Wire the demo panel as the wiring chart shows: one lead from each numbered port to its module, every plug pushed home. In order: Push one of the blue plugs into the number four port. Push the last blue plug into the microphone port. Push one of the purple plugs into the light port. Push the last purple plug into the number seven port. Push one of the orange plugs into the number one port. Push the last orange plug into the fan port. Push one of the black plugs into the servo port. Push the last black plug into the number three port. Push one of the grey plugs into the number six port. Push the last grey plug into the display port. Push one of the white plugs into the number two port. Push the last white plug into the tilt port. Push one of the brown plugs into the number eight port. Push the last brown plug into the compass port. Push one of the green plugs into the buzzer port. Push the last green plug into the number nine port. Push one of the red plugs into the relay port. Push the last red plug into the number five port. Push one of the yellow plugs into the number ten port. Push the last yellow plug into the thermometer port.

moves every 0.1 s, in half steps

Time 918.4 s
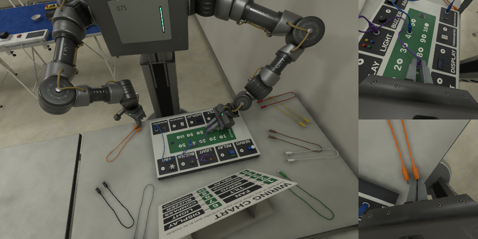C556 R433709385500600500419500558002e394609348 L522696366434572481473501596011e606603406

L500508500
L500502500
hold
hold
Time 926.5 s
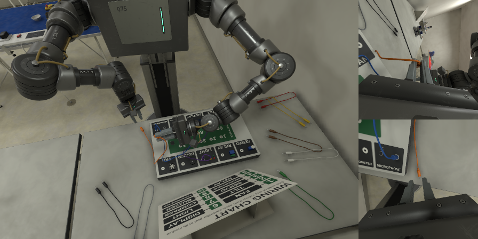C556 R437688377503600497419500441022e396587344 L467664339403516483477413544011e581619381

R478552533508508506500
R487536519
R493520510
hold
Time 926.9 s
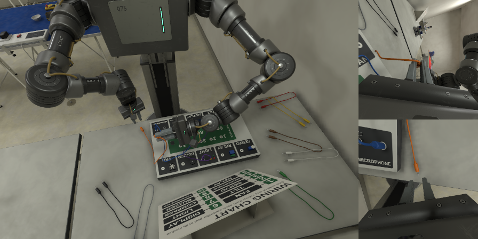C556 R434696382500600500417500444022e397595345 L467664339403516483477413544011e581619381

R500502502
hold
hold
R500512498
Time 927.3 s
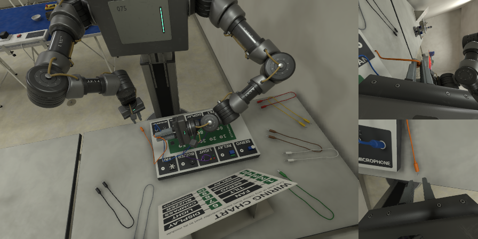C556 R434696382500600500417500444022e397595345 L467664339403516483477413544011e581619381

R498526498
R498540498
R498546498
R500540500
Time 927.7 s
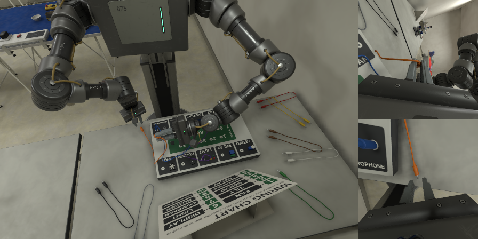C556 R434704381500600500417500444022e395602346 L467664339403516483477413544011e581619381

R500530500e486536507
R500518500e484532507
R500510502e484526505
R500504500e490512501
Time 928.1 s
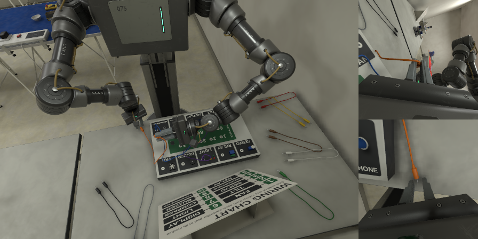C556 R434708382500600500417500444022e393609347 L467664339403516483477413544011e581619381

hold
hold
R500500500500500500478
hold
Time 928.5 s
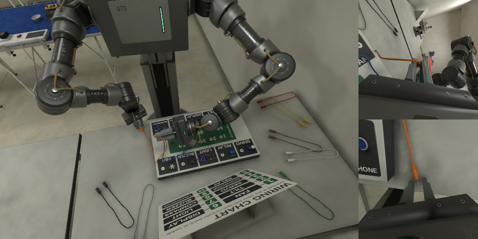C556 R434709381500600500417500444021e392609348 L467664339403516483478413544011e581619381

hold
hold
hold
hold
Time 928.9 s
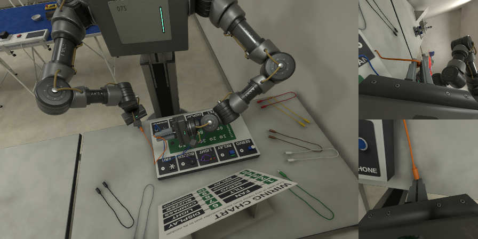C556 R434709381500600500417500444002e392609348 L467664339403516483477413544011e581619381

R500492500 L514500505496500496500
R502482500 L529500510490498491500
R510464495498496498500 L555500519483494483500e545466527
R521446487496492498500 L577502526475492477500e560454539
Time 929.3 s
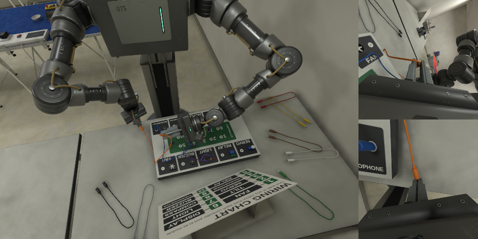C556 R435703380501600499418501442002e393606347 L475664341405523478469420551011e586616384

R535426476494488496500 L598504532472492468500e571446556
R548412465490484493500 L612504536468492464500e576440570
R559406455488478491500 L618506539468494460500
R565408452489476489500 L618508541470498458500
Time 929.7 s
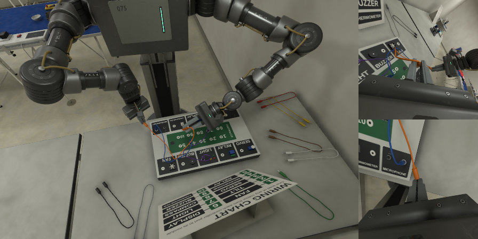C556 R446685372507600493427500432002e398590345 L499665349415541466447445565011e601604398

R573418444487474487500 L618508541474500456500
R582432437485472483500 L620510539476500457500
R592450431483470479500e502468502 L620512539480502457500
R596462427483470477500 L620516539483506455500
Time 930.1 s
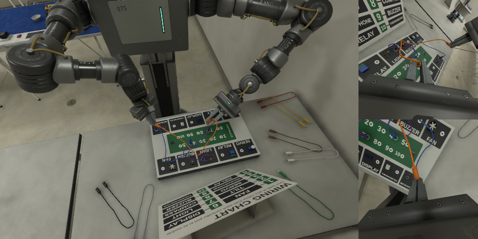C556 R461673361519597486440500420002e400578345 L521667356429556459436471571011e612595419

R592470429485472475500 L614522535486508457500
R578478438487476477500 L602526532490506463500
R557486455491482483500 L583532525494506470500
R538492470495490488500 L561534518497504478500
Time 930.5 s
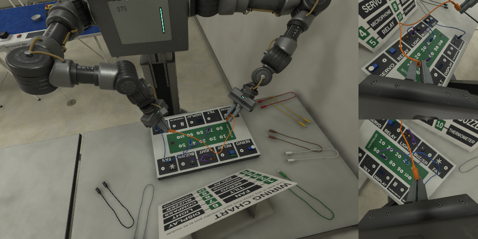C556 R479667348536592483456500410002e399580345 L544673364445571456435497576011e616591435

R517496485496496494500 L537530510499502488500
R504500494 L520524507498502494500
L508514504
L502504502500500498500
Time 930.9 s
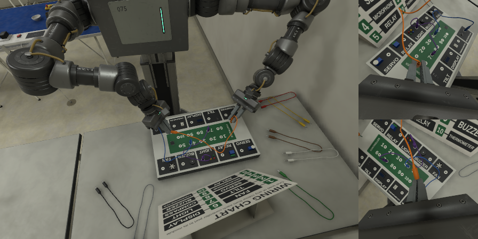C556 R480667346538591482457500410002e398580345 L548677365447573456436500577011e616591437

L500500500
hold
hold
hold
hold
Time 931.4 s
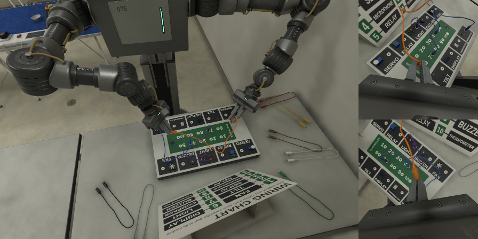C556 R480667346538591482457500410002e398580345 L548677365448573457436500577011e616591436

hold
L487502489e497496476
L471504476
L456510463
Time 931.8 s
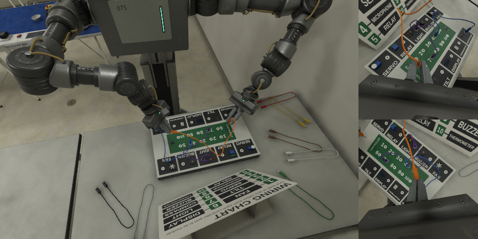C556 R480667347538591482457500410002e398580345 L544678362448573457436500577011e616591432

L450518459500500502500
L462530468
L479544483
L492552496
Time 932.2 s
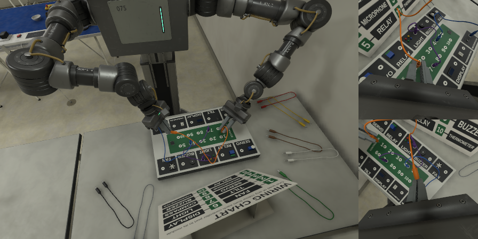C556 R480667346538591482457500410002e398580345 L537685356447573457436499577011e612595419

L498552500
L500540500
L500532500e493512484
L500526500
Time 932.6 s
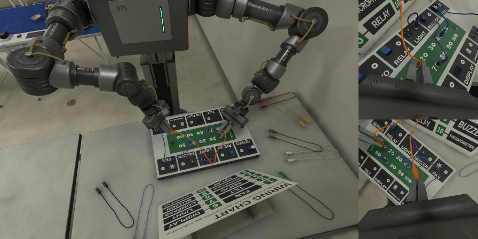C556 R480667347538591482457500410002e398580345 L537692356447572456436500577011e611600416

L500530500
L500536500
L500542500
R500504492
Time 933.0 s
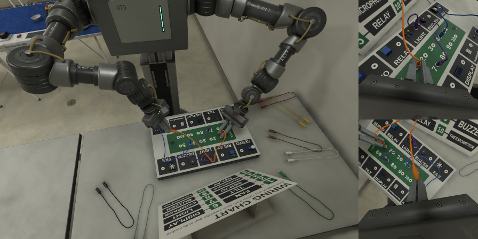C556 R480667347538591481457500410002e399580345 L536692356446570454436501577012e610600416

hold
R502502494 L502534502e494518494
L504526502e498516502
Le496512496
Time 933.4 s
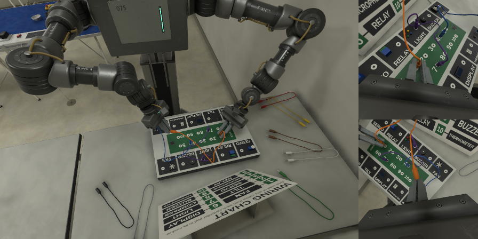C556 R479667347538591482457500410002e398581345 L536693355446571455436500577011e611602417

hold
hold
L504522502
L504516502
L504508502
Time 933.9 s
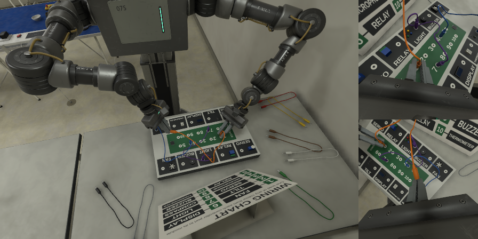C556 R479667347538591482457500410002e398580345 L536693356446572455436500577011e611602417

L502494502
L502472502
R500498502 L502456504
L504450506
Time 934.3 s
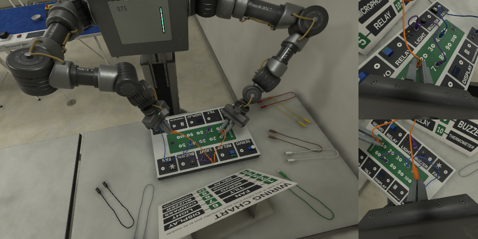C556 R480667346538591482457500410002e398580345 L537689356447573456436500577011e612599418

L509454511
L519460515
L529468524
L536476530
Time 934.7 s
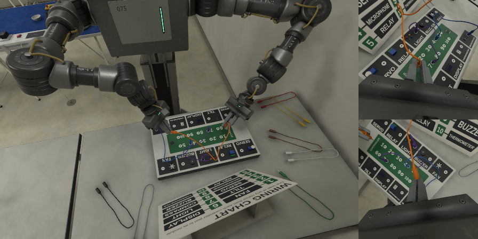C556 R480667346538591482457500410002e398580345 L541680359447573456436500577011e615594427

L534482530
L527488524
L517494515
L510498507
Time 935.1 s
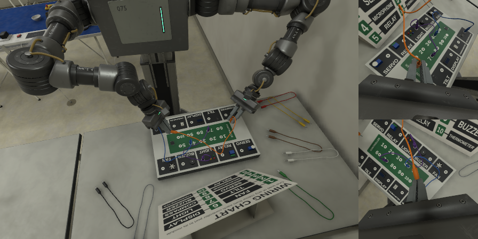C556 R480667347538591482457500410002e398580345 L547677364447573456436500577011e616592436

hold
hold
hold
hold
L490508493498500502500
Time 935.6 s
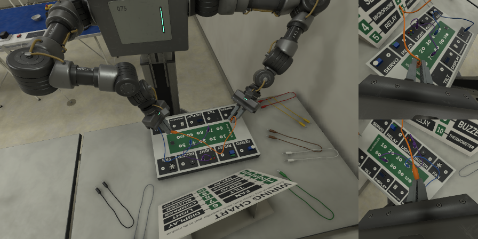C556 R480667347538591482457500410002e398580345 L547677364447573456436499577011e616592436

L481516485496500504500
L469524474494500506500
L462530468494500508500
L460536468494498508500
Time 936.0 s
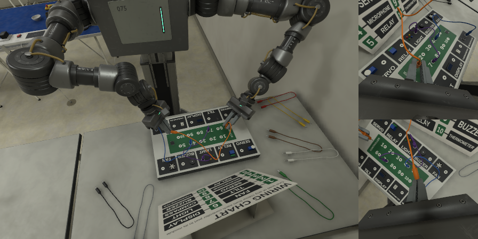C556 R480667346538591482457500410002e398580345 L540683359444568454436500577011e615595428

L467538474494498508500e485528451
L481540485
L492538494496500502500
L498530500
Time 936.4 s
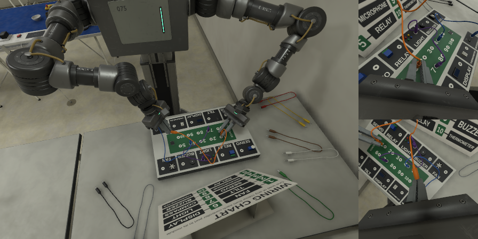C556 R480667346538591482457500410002e398580345 L537691356442565451436500577011e612601420

L500518502
L500508500
hold
hold
hold
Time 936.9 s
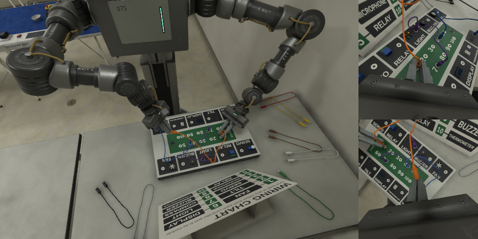C556 R480667346538591482457500410002e398580345 L537692356442565451436500577011e611603419

L500500502
L500504502
L500506500
L500506500
L498506500
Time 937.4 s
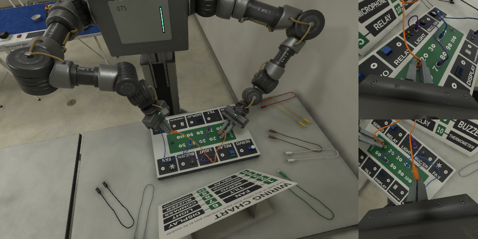C556 R480667347538591482457500410002e398580345 L537693356442565451436500577011e611603419

hold
hold
L498504500
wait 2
L498504500
L498506500
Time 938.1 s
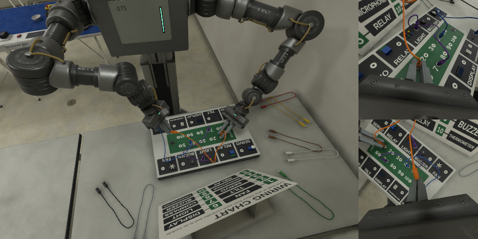C556 R480667347538591482457500410002e398580345 L537694356442565451436500577011e611603419

hold
L498504498
hold
L500502498
L500504498
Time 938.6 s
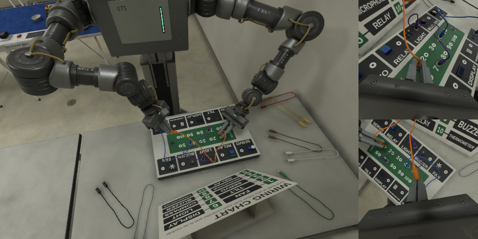C556 R480667347538591482457500410002e398580345 L537694356442565451436500577011e611604419

L500506498
L500508498
L500510500
L500512500
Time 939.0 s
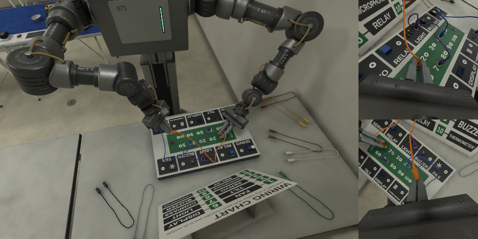C556 R480667347538591482457500410002e398580345 L537695356442565451436500577011e611604419

hold
L500512500
hold
L500514500
L502514500
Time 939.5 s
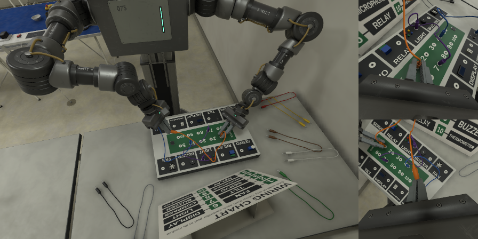C556 R480667347538591482457500410002e398580345 L537695356442564451436501577011e611605419

L502514500
L502510500500500500500
L502510500
L502512500
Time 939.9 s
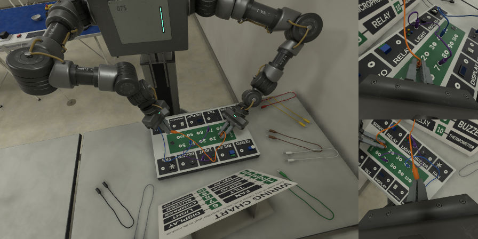C556 R480667347538591482457500410002e398580345 L537696356441564451436500577011e610605418

hold
L502514500502500500500
hold
hold
L500502498500500500500
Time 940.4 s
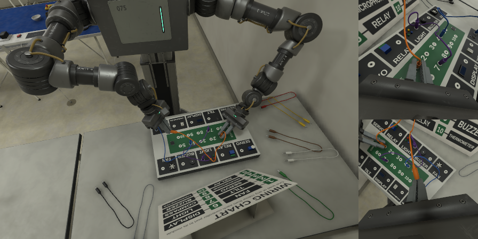C556 R480667347538591482457500410002e398580345 L537696356441563450436500577011e610605419

hold
hold
hold
hold
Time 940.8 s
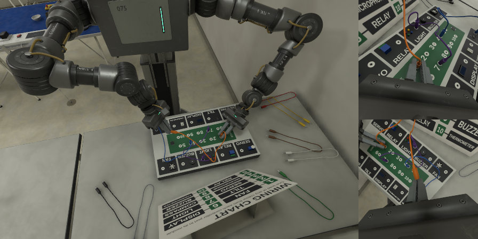C556 R480667347538591482457500410002e398580345 L537696356441564451436500577011e611605419

hold
L500502498500500500510
L500502498500500500505
hold
hold
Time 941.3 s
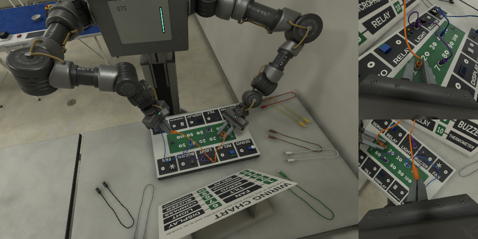C556 R480667346538591482457500410002e398580345 L537696356441564451436500577016e610605418

hold
hold
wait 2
L500498500500500500503
L500498502502500498500
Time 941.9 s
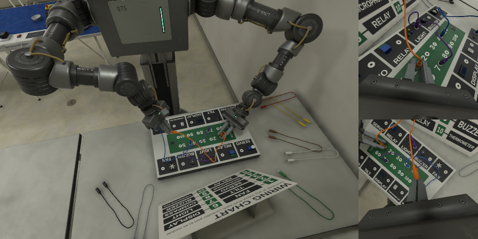C556 R480667346538591482457500410002e398580345 L537696356441564451436500577018e610605418

L500496502
L500496502502500498500
hold
L500500500500500498500
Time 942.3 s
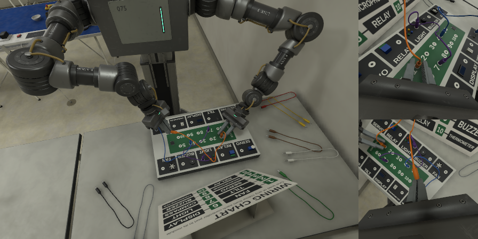C556 R480667346538591482457500410002e398580345 L537696356441565452436500577019e611604419

L500500500500500498481
hold
hold
hold
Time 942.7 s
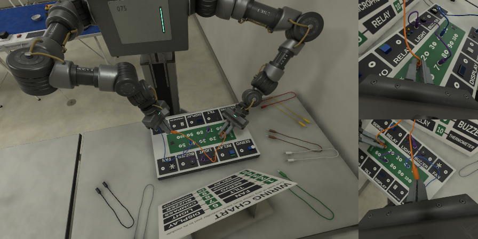C556 R480667346538591482457500410002e398580345 L537696356442566452436500577011e611604419

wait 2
L500504500
L500510500
L500516500
L500522500
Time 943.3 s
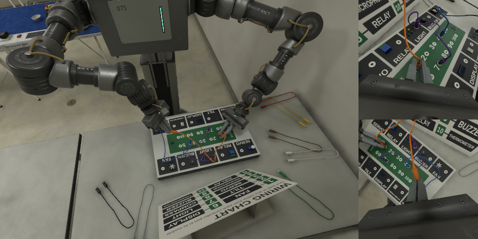C556 R480667347538591482457500410002e398580345 L537696356442565451436500577011e611605419

L500526500
hold
hold
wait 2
L500522500
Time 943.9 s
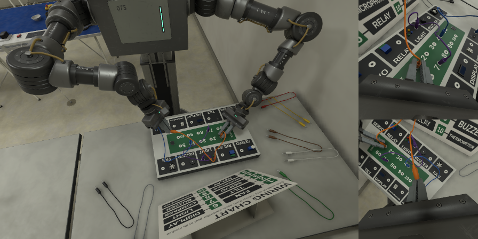C556 R480667347538591482457500410002e398580345 L537696356441564451436501577011e611605419

L500516500
L500510500
L500504500
hold
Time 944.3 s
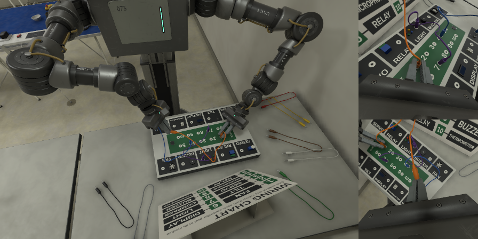C556 R480667347538591482457500410002e398580345 L537696356442565451436500577011e611605419

hold
hold
L500500500500500500500
hold
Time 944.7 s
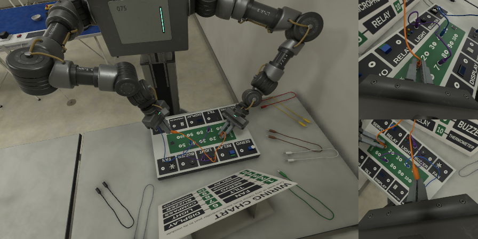C556 R480667347538591482457500410002e398580345 L537696356442565452436500577011e611605419

hold
hold
L500500500500500500516
hold
hold
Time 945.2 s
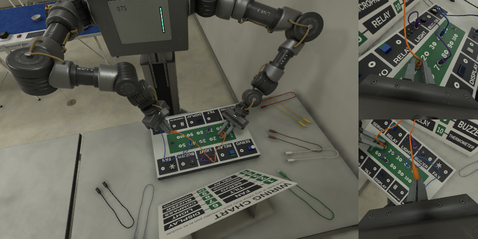C556 R480667346538591482457500410002e398580345 L537696356442565452436500577024e611605419

hold
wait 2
L502498502
L506496504
L513486511502500498500
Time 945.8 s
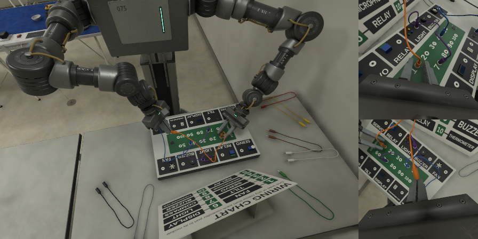C556 R480667346538591482457500410002e398580345 L538695356442565452436500577027e611604420

L523470519506500492500
L534452530513498487500
L540430536519498479500
L542412536525496479500
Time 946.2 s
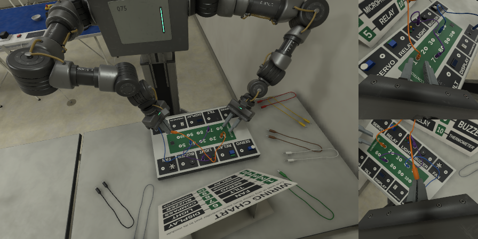C556 R480667346538591482457500410002e398580345 L544686362448574457435499576027e615595428

L536396530527492486500
L519392523524484499500
L489396511519476519500
L456410499518472535500
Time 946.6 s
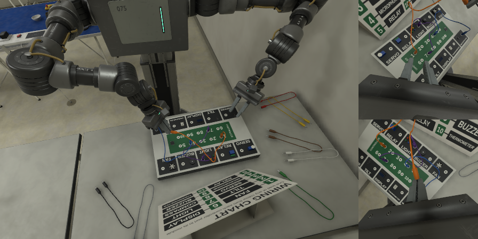C556 R480667346538591482457500410002e398580345 L548664367453580464427488568027e617587439

L420426491519470547500
L393448484521468553500
L375468475523470557500
L366480468527472558500e485514409
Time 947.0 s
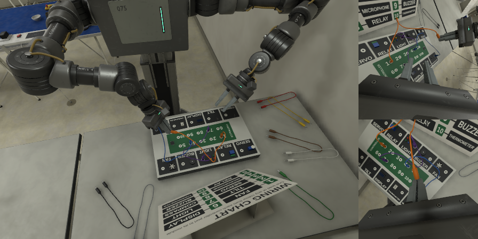C556 R480667347538591482457500410002e398580345 L528652364435565462425452546027e616588432

L364492464531476558500
L374502459531482552500
L390518458529486546500
L410528461526490540500
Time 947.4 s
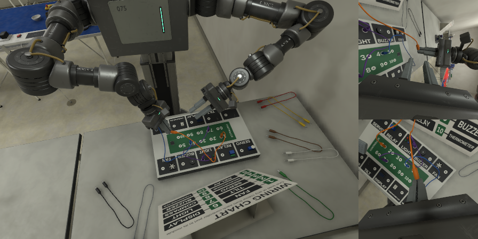C556 R480667346538591482457500410002e398580345 L502653355419546464445420522027e609596410

L436538466520494529500
L459540474513496519500
L479534483507496510500
L491524489
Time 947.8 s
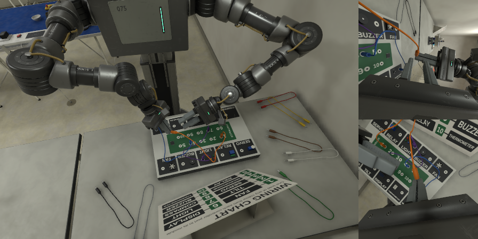C556 R480667346538591482457500410002e398580345 L492660350413537466457410510027e602606400

L498512496
L500504498500500500500
Le500494496
hold
